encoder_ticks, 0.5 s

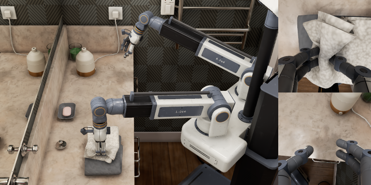R joints -17 104 198 12 -78 51, 711 81 193, 35 31 -88, 80 -58 11, 42, tips 0 -30 145, 12 29 147, -12 29 147. L joints 56 98 92 -3 -97 79, 323 603 90, -4 4 -100, 71 -70 -6, 12, tips 0 14 144, 12 -15 146, -12 -15 146. Torso joints 615. Camera -540 1280 1308, 53 -56 -63, -72 -70 1
1858,3226,198,2183,1158,2633,42,0,-30,145,12,29,147,-12,29,147,2686,3161,92,2008,944,2945,12,0,14,144,12,-15,146,-12,-15,146,615

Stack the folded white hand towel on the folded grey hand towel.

1858,3226,198,2183,1158,2634,42,0,-30,145,12,29,147,-12,30,146,2610,3186,87,1844,930,2993,0,0,-15,127,12,9,134,-12,9,134,615
